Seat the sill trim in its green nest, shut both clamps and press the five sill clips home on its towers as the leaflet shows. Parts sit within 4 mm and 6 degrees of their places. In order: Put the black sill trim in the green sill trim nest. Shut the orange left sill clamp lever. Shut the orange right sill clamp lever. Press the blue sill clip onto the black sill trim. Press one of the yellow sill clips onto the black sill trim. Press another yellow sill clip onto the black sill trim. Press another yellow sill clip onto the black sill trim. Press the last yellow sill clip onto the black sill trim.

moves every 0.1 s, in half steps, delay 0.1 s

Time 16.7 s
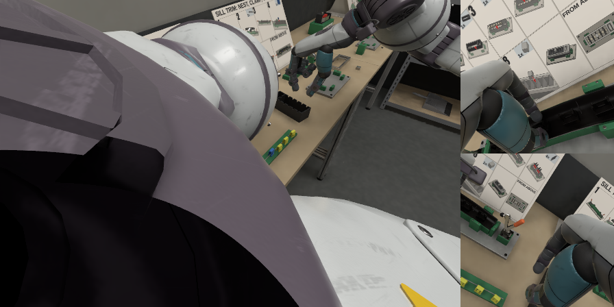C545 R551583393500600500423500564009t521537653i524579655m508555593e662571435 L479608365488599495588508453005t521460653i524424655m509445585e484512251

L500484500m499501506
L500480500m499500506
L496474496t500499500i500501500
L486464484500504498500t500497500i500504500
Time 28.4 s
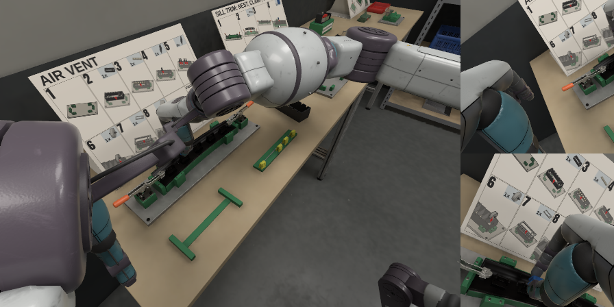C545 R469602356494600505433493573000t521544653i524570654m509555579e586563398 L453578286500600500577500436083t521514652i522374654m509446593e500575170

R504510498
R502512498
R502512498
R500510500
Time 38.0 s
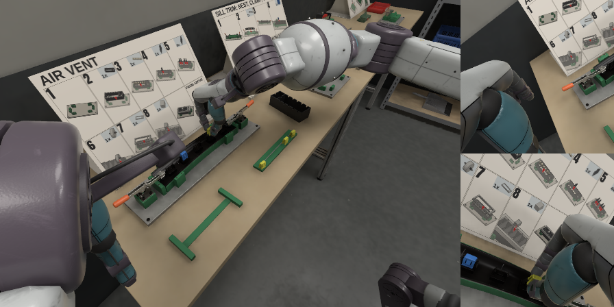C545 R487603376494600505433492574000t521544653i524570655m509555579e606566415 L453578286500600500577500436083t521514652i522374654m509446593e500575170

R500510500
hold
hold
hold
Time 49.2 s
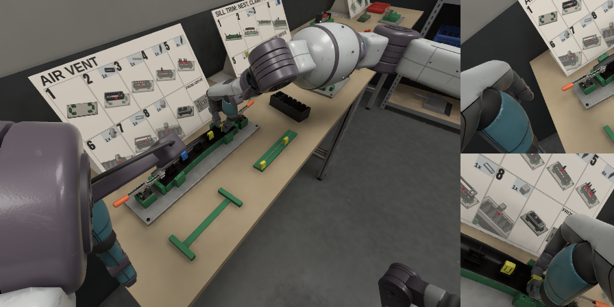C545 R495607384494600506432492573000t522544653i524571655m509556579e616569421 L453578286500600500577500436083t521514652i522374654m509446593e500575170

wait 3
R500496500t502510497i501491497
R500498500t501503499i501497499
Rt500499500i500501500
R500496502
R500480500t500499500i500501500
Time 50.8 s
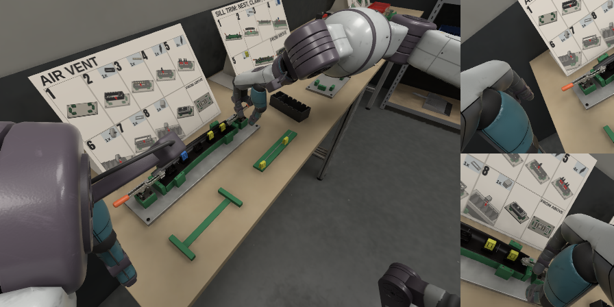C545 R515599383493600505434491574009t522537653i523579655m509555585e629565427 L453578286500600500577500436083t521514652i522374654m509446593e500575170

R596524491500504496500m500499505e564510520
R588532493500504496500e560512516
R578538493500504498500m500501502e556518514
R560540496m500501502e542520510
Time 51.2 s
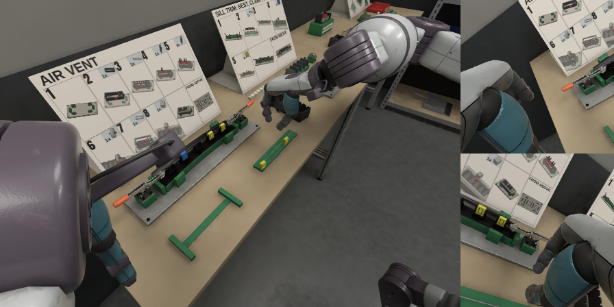C545 R535603381493600506436491576009t522537653i524579655m509553591e643567432 L453578286500600500577500436083t521514652i522374654m509446593e501575170

R538532498e528516506
R518518498498502498500
hold
R500502500500500498500
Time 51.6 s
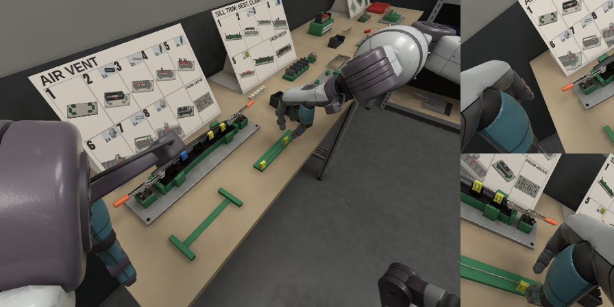C545 R544609381494600506437491577009t522537653i524579655m509554593e650571433 L453578286500600500577500436083t521514652i522374654m509446593e500575170

hold
R500500500
R500504498
R494514492
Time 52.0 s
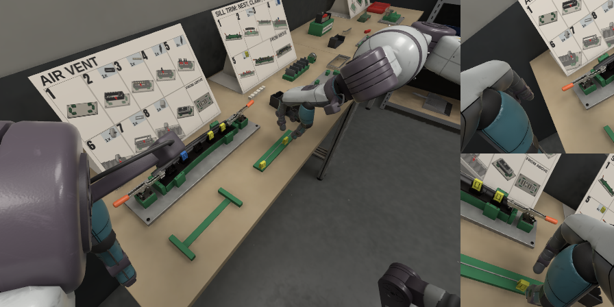C545 R544610381495600506437492577009t522537653i524579655m509554593e650571433 L453578286500600500577500436083t521514652i522374654m509446593e500575170

R492524490
R494528492
R498526496t500501500i500498500
R500518500t500504500i500496500
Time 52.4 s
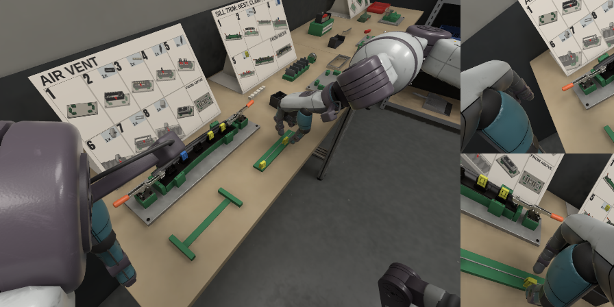C545 R543614379495600506437492577009t522537653i524579655m509554593e648574433 L453578286500600500577500436083t521514652i522374654m509446593e500575170

R500510502i500496500
Rt500504500i501496500
Rt500503500i501496500
Rt500503500i501496500
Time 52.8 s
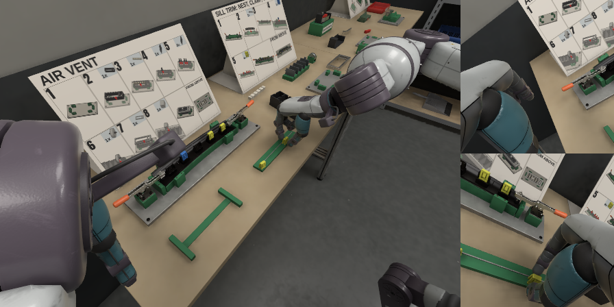C545 R543616379495600506437492577004t522541653i524575655m509554593e648576433 L453578286500600500577500436083t521514652i522374654m509446593e500575170

R502498500t499503500i500496500
R502492500t499501500i499500500
R500482500t500503499i500496499m500500499e498482500
R498466500t501508497i501491497m500500496
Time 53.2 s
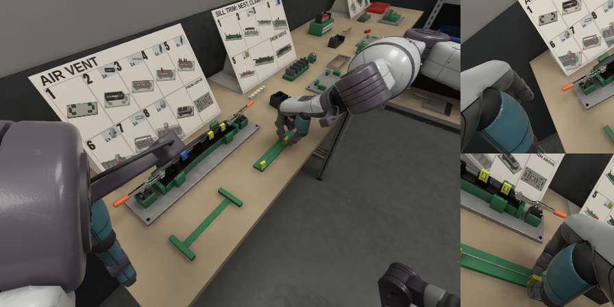C545 R543616379494600506437492577000t521543653i524572655m509554593e648575433 L453578286500600500577500436083t521514652i522374654m509446593e500575170

R498460500t502513496i503486495
R500476500500500498500i502487495m500500496
R500492500t501513496m500500496
Rt502513496m500500496
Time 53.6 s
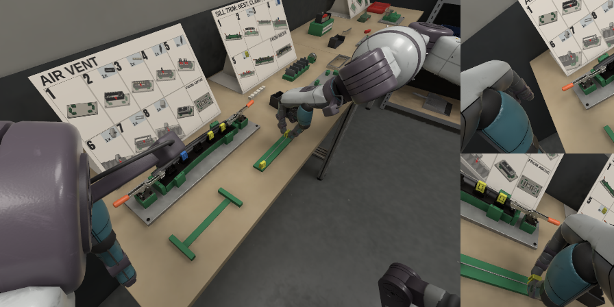C545 R543609379495600506437492577000t521544653i525570654m509554589e648571433 L453578286500600500577500436083t521514652i522374654m509446593e500575170

Ri502488496m500500496
Rm500500496
R488494498
R466480494m500500496
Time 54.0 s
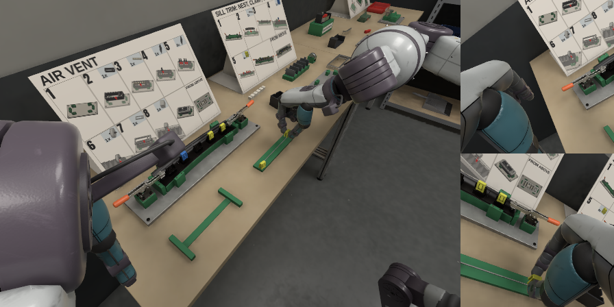C545 R543609379495600506437492577000t521544652i524570654m509554584e647571433 L453578286500600500577500436083t521514652i522374654m509446593e500575170

R440470488500498500500e444480486
R422466483e430476480
R412468481500498502500m500501498e422478477
R408472483500498502500e424482475
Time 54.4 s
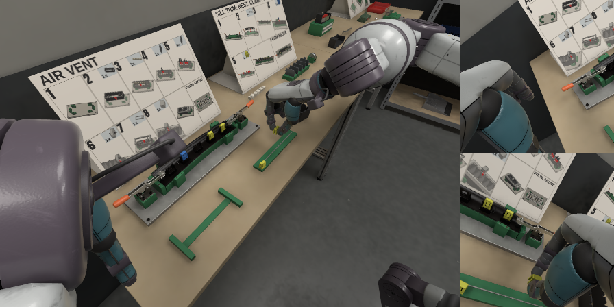C545 R532604377496600506436493577000t521544652i524570654m509554580e637567430 L453578286500600500577500436083t521514652i522374654m509446593e500575170

R406478485500496502500e426486470
R404478483e428484466
R406486481500498502500e428490464
R404490481500498502500e428492462
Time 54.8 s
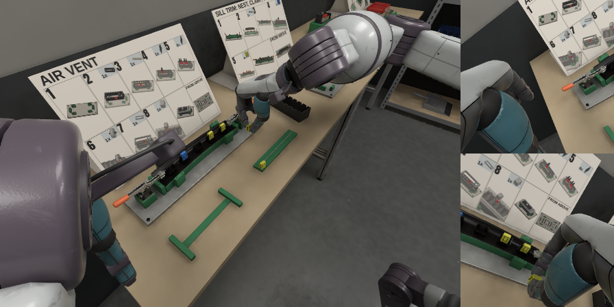C545 R512599373495600505435493575000t521544652i524570654m509555579e620564423 L453578286500600500577500436083t521514652i522374654m509446593e500575170

R402498481500496502500e432496460
R404506481e436500458
R416512483500498504500e444504460
R434518484500498504500e456510468
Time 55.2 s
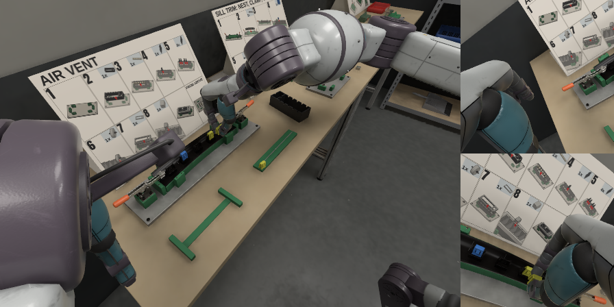C545 R491598369496600505433493574000t521544652i524570654m509555579e604562414 L453578286500600500577500436083t521514652i522374654m509446593e500575170

R450518488e468510476
R466518494500498502500
R478514498
hold
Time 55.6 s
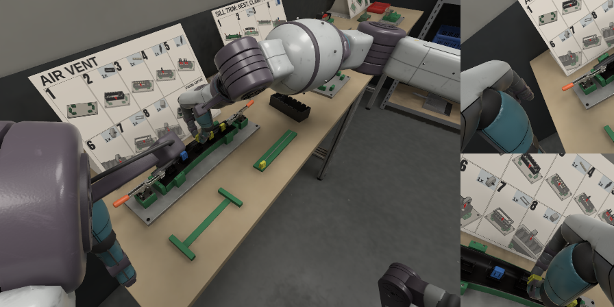C545 R479601366495600505433493574000t521544652i524570654m509555579e596564408 L453578286500600500577500436083t521514652i522374654m509446593e500575170

R498502498
R500500500
hold
hold
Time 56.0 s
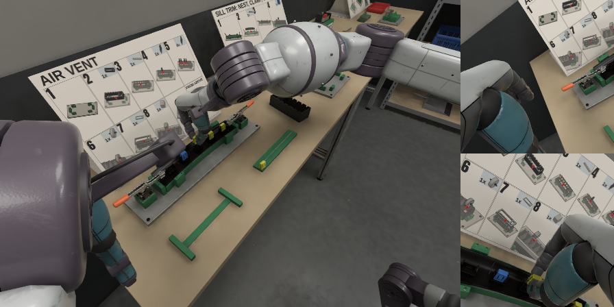C545 R478602366494600505432493573000t521544652i524570654m509555579e596564408 L453578286500600500577500436083t521514652i522374654m509446593e500575170

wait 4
R502504500
R504508500
R504512500
R502512500
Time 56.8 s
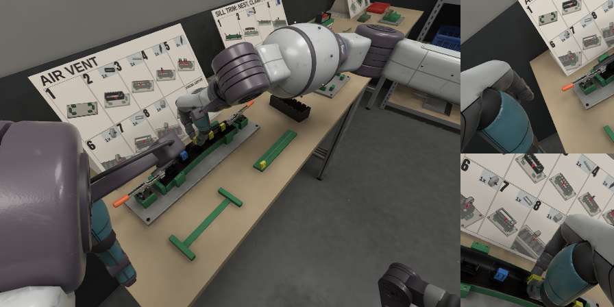C545 R479603366494600505432493573000t521544652i524570654m509555579e596565408 L453578286500600500577500436083t521514652i522374654m509446593e500575170

R500512500
R500510498
hold
R500508500
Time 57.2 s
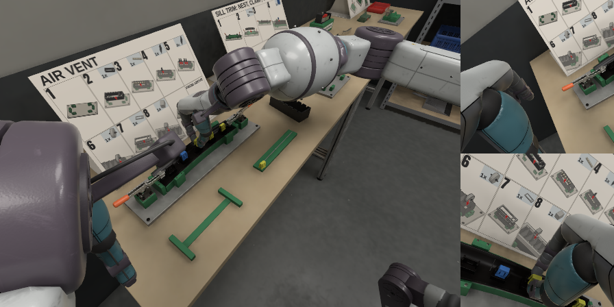C545 R479605366494600505432492573000t521544652i524570654m509555579e596566408 L453578286500600500577500436083t521514652i522374654m509446593e500575170

hold
hold
hold
R500512502500506500500
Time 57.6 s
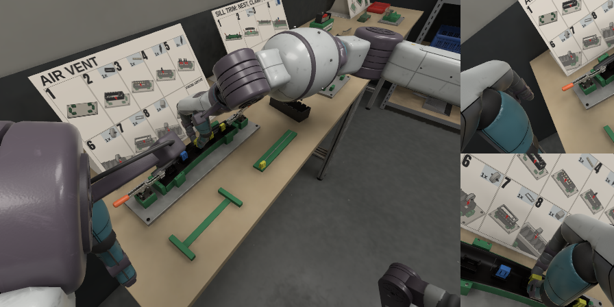C545 R479605366494600505432492573000t521544652i524571654m509555579e596566408 L453578286500600500577500436083t521514652i522374654m509446593e500575170

R500516502500510500500
R500520500500508500500
R500518500
R500520502
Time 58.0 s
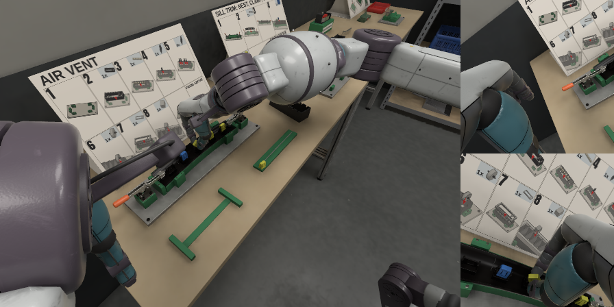C545 R479606366494600505436492576000t521544652i524570654m509555579e595567407 L453578286500600500577500436083t521514652i522374654m509446593e500575170

R500522502
hold
hold
R500506502e500494500
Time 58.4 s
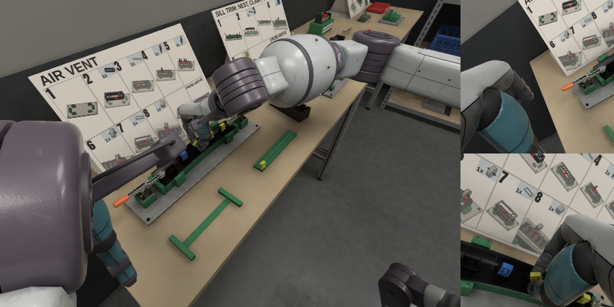C545 R479608366493600505436492577000t521545652i524571654m509555579e595568407 L453578286500600500577500436083t521514652i522374654m509446593e500575170

R500502502
R500498502t504512497
R500494502
hold
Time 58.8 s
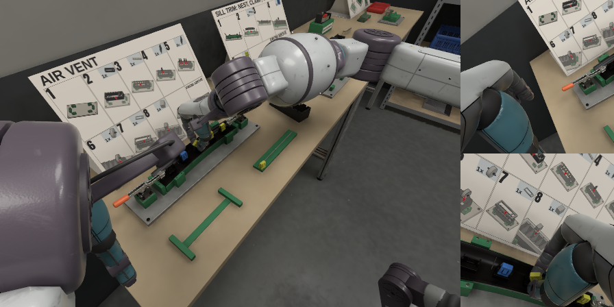C545 R479608366494600505436492577000t521544652i524571654m509555579e595567407 L453578286500600500577500436083t521514652i522374654m509446593e500575170

hold
hold
hold
R500494500
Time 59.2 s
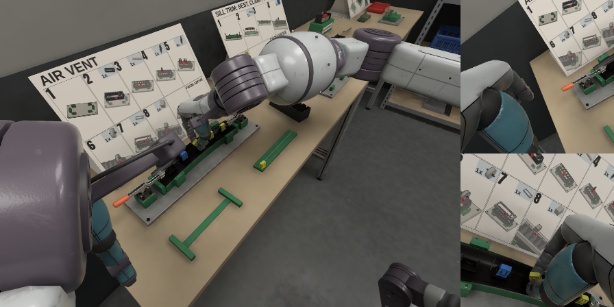C545 R479607366494600505436492577000t522544653i524571654m509555579e595567407 L453578286500600500577500436083t521514652i522374654m509446593e500575170

R500486500
R500480498
R502480498
hold
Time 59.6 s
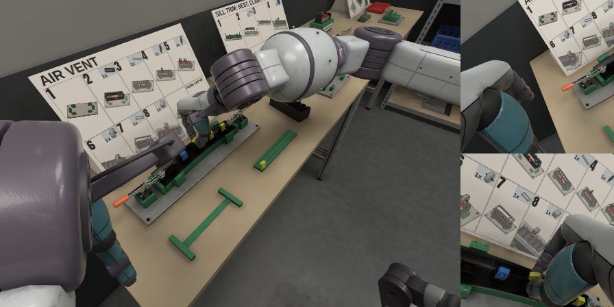C545 R479604366494600505436492577000t522544653i524571654m509555579e595566407 L453578286500600500577500436083t521514652i522374654m509446593e500575170

R500496500
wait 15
Rt501513496
hold
hold
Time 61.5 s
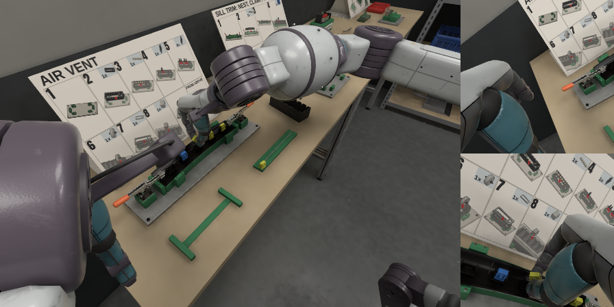C545 R479603366494600505436492577000t522544653i524571654m509555579e595565407 L453578286500600500577500436083t521514652i522374654m509446593e500575170

hold
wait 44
Rt503513496i502488496
hold
hold
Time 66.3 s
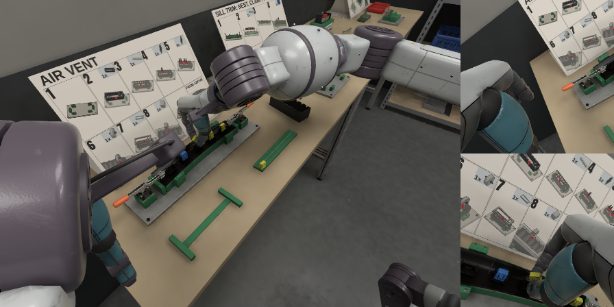C545 R479603366494600505436492577000t522544653i524571655m509555579e595565407 L453578286500600500577500436083t521514652i522374654m509446593e500575170

hold
hold
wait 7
R500498502494500506500
R502498504486498512500
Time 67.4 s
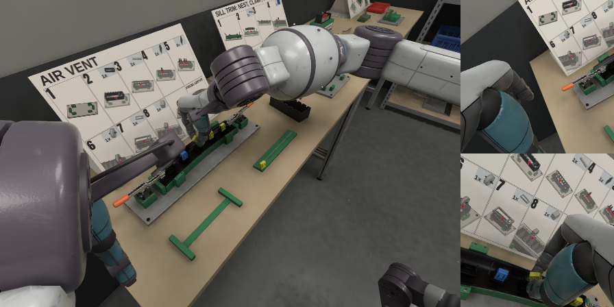C545 R479603366493600504436492577000t522544653i524571655m509555579e595565407 L453578286500600500577500436083t521514652i522374654m509446593e500575170

R504498506478498518500e540532532
R506500508474498524500e548540534
R506500508474496526500
R506502508474496524500
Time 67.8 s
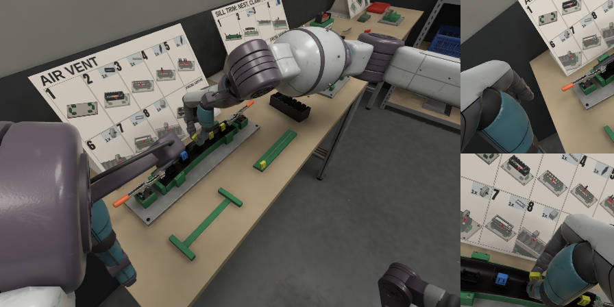C545 R479602366479597489436495577000t522544653i524571655m509555579e602571412 L453578286500600500577500436083t521514652i522374654m509446593e500575170

R506506506472498524500
R504506506472498524500
R504506508474496524500e552558520
R504506506478496522500e548552516
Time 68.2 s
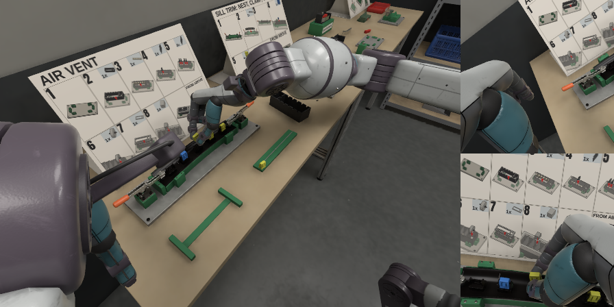C545 R479603367464588470435499576000t522544653i524571655m509555579e613584418 L453578286500600500577500436083t521514652i522374654m509446593e501575170

R504508504484498514500e530536508
R502510500
R500508500
R498506498
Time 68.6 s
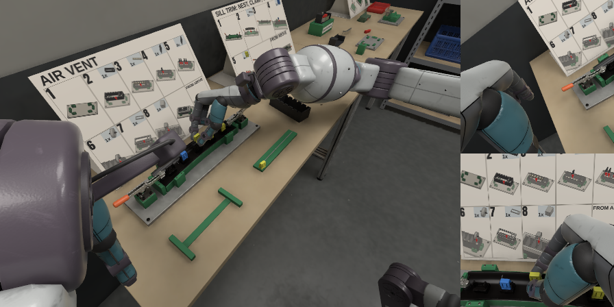C545 R480604367457582462434500575000t522544653i524571655m509555579e620591420 L453578286500600500577500436083t521514652i522374654m509446593e500575170

R500504498
R500502500
hold
hold
hold
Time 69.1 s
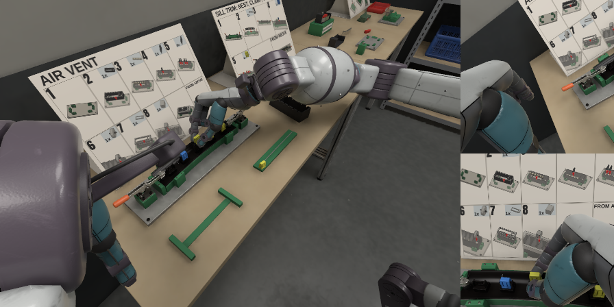C545 R479605367457582462434500575000t522544653i524571655m509555579e620592420 L453578286500600500577500436083t521514652i522374654m509446593e500575170

hold
R500502500492494508500
R500504500486490514500
R502508502488492510500
R502506502
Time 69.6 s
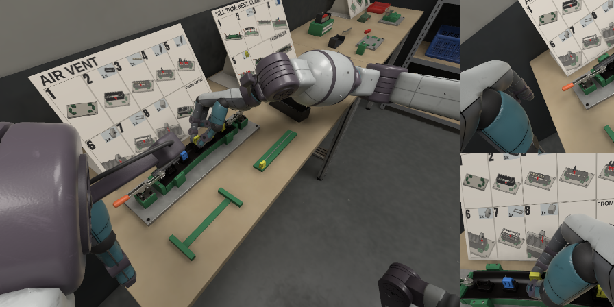C545 R479605366454577455430501572000t522544653i524571655m509555579e623596420 L453578286500600500577500436083t521514652i522374654m509446593e500575170

hold
hold
hold
hold
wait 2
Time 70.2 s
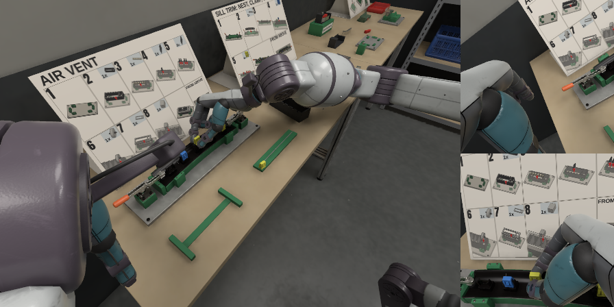C545 R480606367454576454430501571000t522544653i524571655m509555579e624597420 L453578286500600500577500436083t521514652i522374654m509446593e500575170

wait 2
R498502500
R498504500
R498506498
R498506500
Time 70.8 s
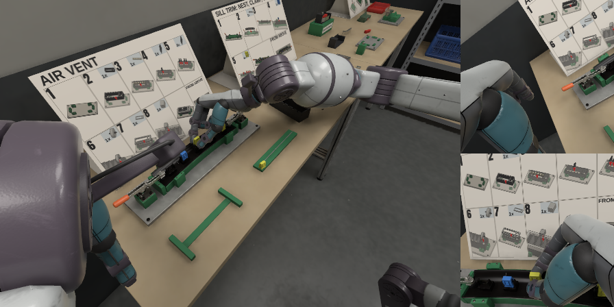C545 R479606367454576454430501571000t522544653i524571655m509555579e624598420 L453578286500600500577500436083t521514652i522374654m509446593e500575170

R500508500
R500508500
R500506500
hold
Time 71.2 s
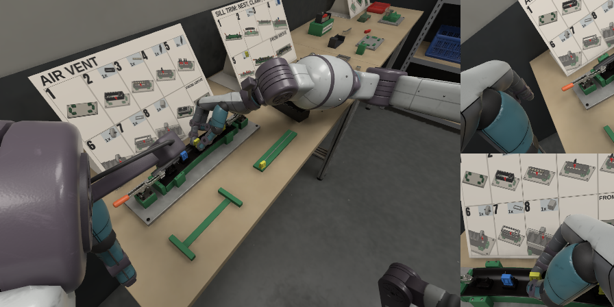C545 R479608366454576454430501571000t522544653i524571655m509555579e624599420 L453578286500600500577500436083t521514652i522374654m509446593e500575170

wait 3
R500502500
R500504500t501510497i501491497
R500504500t500503499i500497499
Rt500499500i500501500
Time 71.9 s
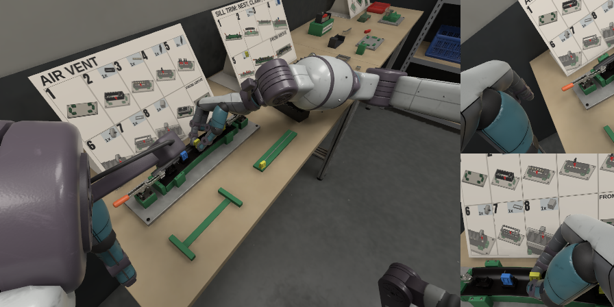C545 R479608366454576454430501571000t522544653i524571655m509555579e624599420 L453578286500600500577500436083t521514652i522374654m509446593e500575170

hold
Rt500499500i500501500
hold
Rt501497500i500503500
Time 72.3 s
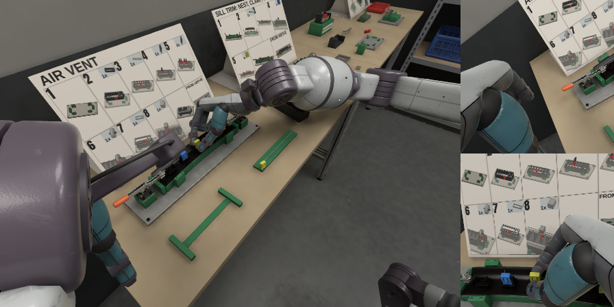C545 R479608366454576454430501571001t522543653i524573655m509555579e624599420 L453578286500600500577500436083t521514652i522374654m509446593e500575170

Rt500494500i499506500m500499503
Ri499506500m500500505
Rm500497507
Rt500499500m500499508
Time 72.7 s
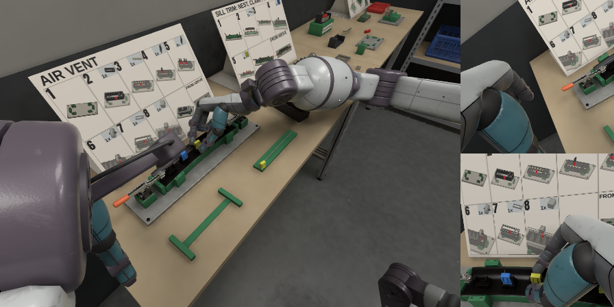C545 R479608366454576454430501571008t522538653i524577655m509555581e624599420 L453578286500600500577500436083t521514652i522374654m509446593e500575170

Rm500500506
R500500500502500500500i500502500m500501505
R500498500508500494500m500501504
R498496498514500488500e476460500
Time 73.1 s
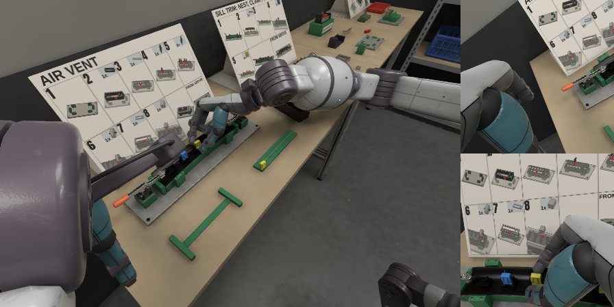C545 R479608366454576454430500571009t522537653i523578655m509554589e624599420 L453578286500600500577500436083t521514652i522374654m509446593e500575170

R496492496522502482500m500500502e462444498
R496490494528502478500e454436492
R496492492528500476500e450436486
R496490494528502478500i500499500e448434482
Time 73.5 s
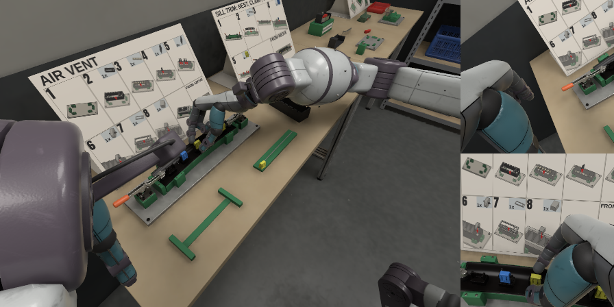C545 R479608366463587467430498572010t522537653i524580655m509554592e617589419 L453578286500600500577500436083t521514652i522374654m509446593e500575170

R496494494530502478500
R496492492530500476500
R496492492528502476500
R496494492528502478500
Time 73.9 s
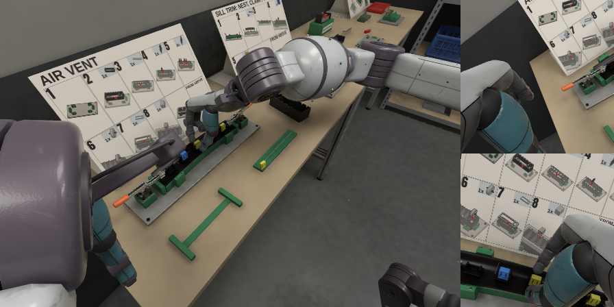C545 R479606366478597486430495572010t522537653i524579655m509554592e607576415 L453578286500600500577500436083t521514652i522374654m509446593e500575170

R494498494526502480500
R494498496520500484500e464460474
R498500498512500490500
R500498500
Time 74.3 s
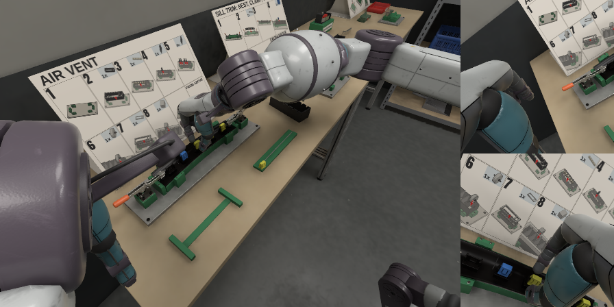C545 R478606365493600503430492571010t522537653i524579655m509554592e597567409 L453578286500600500577500436083t521514652i522374654m509446593e500575170

hold
hold
hold
hold
R500502500500502500500
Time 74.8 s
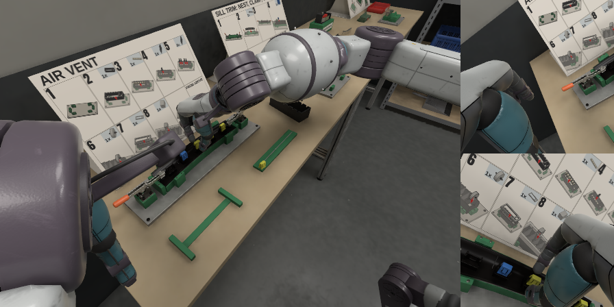C545 R479606365494600506430492571010t522537653i524579655m509554592e596566408 L453578286500600500577500436083t521514652i522374654m509446593e500575170

R500504500t500501500
Rt500504500i500496500
R500502498
Rt500504500
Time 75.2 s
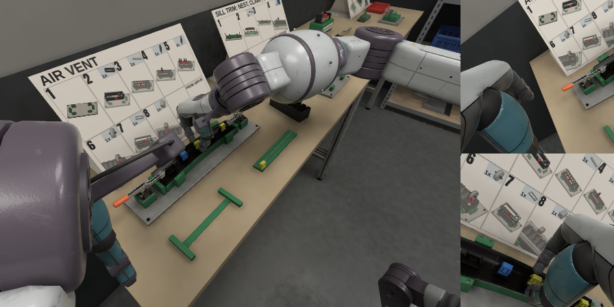C545 R479606365494600506431492572007t522539653i524577655m509554592e596566408 L453578286500600500577500436083t521514652i522374654m509446593e500575170

Rt500503500i501496500
Rt499503500i500496500
Rt499503500
Rt500503500i500501500
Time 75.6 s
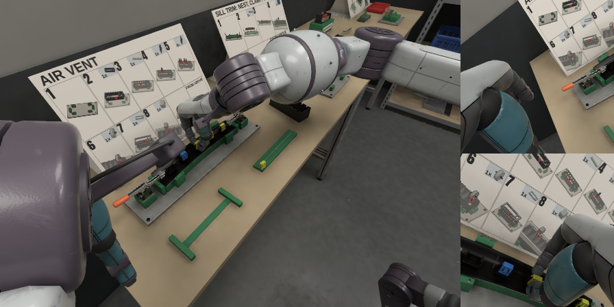C545 R479606365494600506431492572001t521542653i524573655m509554592e596566408 L453578286500600500577500436083t521514652i522374654m509446593e500575170

Rt500504500
Rt501503499i501495499
Rt501507498i502488497m500500497
Rt501511496i502484495m500499496
